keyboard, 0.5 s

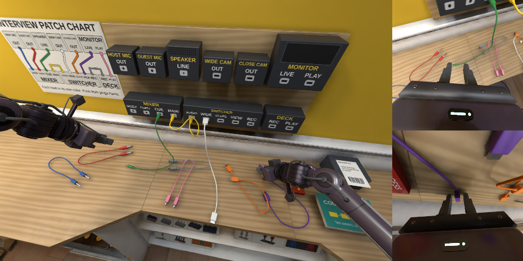R 294 640 416, -18 77 62, -96 0 -28, 28. L -313 432 400, 30 82 48, 85 0 -53, 28. Base. Head -2 44. Camera 659, 0 70 72, 100 0 0

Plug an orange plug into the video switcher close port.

R> r24 s5 z5
